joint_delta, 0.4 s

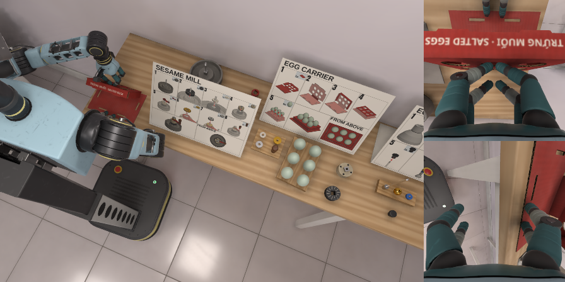R joints 19 10 -104 101 -19 -98 106, 222 32 -21, 59 -4 -80, 80 -6 60, 100, tips 18 -58 131, 19 58 131, -19 58 131, -19 -57 131. L joints 46 18 -64 101 53 -105 -22, 389 27 115, -6 0 -100, 2 100 0, 3, tips 19 9 130, 19 -10 131, -19 -10 131, -19 10 131. Torso joints 822. Base. Camera -103 -567 1235, 31 10 -95, 32 -95 0

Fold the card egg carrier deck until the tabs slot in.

R501503509498517510494485t500499500i500490502m500488503r500500500 L515513470499515529512501t499500501i500500501m500500500r500500500 T499 B500500500
